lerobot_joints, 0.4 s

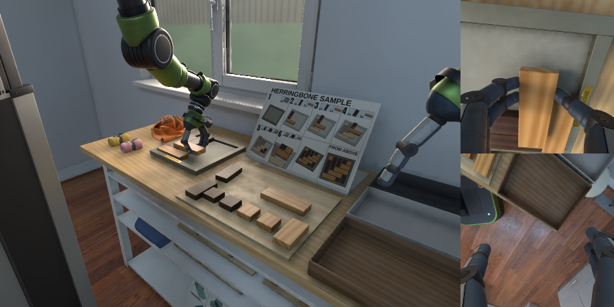R joints -13 60 15 9 -114 14, 659 -69 1070, 0 0 -100, 100 0 0, 126, tips 0 -75 146, 12 74 147, -12 74 147. L joints 70 12 57 -12 -106 -17, 184 564 833, 0 2 -100, -62 -79 -1, 41, tips 0 29 145, 12 -29 146, -12 -29 146. Torso joints 833. Base. Camera 384 -430 1269, -6 91 -42, 100 6 -1
{"right_j1.pos": -13.1, "right_j2.pos": 59.9, "right_j3.pos": 15.3, "right_j4.pos": 9.2, "right_j5.pos": -114.1, "right_j6.pos": 13.9, "right_grip.pos": 100, "right_thumb_x.pos": 0.0, "right_thumb_y.pos": -74.8, "right_thumb_z.pos": 145.6, "right_index_x.pos": 11.5, "right_index_y.pos": 73.6, "right_index_z.pos": 146.7, "right_middle_x.pos": -11.5, "right_middle_y.pos": 73.6, "right_middle_z.pos": 146.7, "left_j1.pos": 69.7, "left_j2.pos": 11.8, "left_j3.pos": 57.3, "left_j4.pos": -12.1, "left_j5.pos": -106.5, "left_j6.pos": -17.1, "left_grip.pos": 33, "left_thumb_x.pos": 0.0, "left_thumb_y.pos": 29.5, "left_thumb_z.pos": 144.6, "left_index_x.pos": 11.5, "left_index_y.pos": -29.1, "left_index_z.pos": 146.3, "left_middle_x.pos": -11.5, "left_middle_y.pos": -29.0, "left_middle_z.pos": 146.4, "t1.pos": 832.6, "forward.pos": 0.0, "left.pos": 0.0, "turn_left.pos": 0.0}

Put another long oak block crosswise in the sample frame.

{"right_j1.pos": -13.1, "right_j2.pos": 59.8, "right_j3.pos": 15.3, "right_j4.pos": 9.2, "right_j5.pos": -114.2, "right_j6.pos": 13.9, "right_grip.pos": 100, "right_thumb_x.pos": 0.0, "right_thumb_y.pos": -74.8, "right_thumb_z.pos": 145.6, "right_index_x.pos": 11.5, "right_index_y.pos": 73.6, "right_index_z.pos": 146.8, "right_middle_x.pos": -11.5, "right_middle_y.pos": 73.6, "right_middle_z.pos": 146.8, "left_j1.pos": 69.2, "left_j2.pos": 12.2, "left_j3.pos": 55.6, "left_j4.pos": -12.3, "left_j5.pos": -104.8, "left_j6.pos": -16.0, "left_grip.pos": 21, "left_thumb_x.pos": 0.0, "left_thumb_y.pos": 6.6, "left_thumb_z.pos": 137.4, "left_index_x.pos": 11.5, "left_index_y.pos": -10.1, "left_index_z.pos": 141.4, "left_middle_x.pos": -11.5, "left_middle_y.pos": -10.0, "left_middle_z.pos": 141.4, "t1.pos": 832.7, "forward.pos": 0.0, "left.pos": 0.0, "turn_left.pos": 0.0}
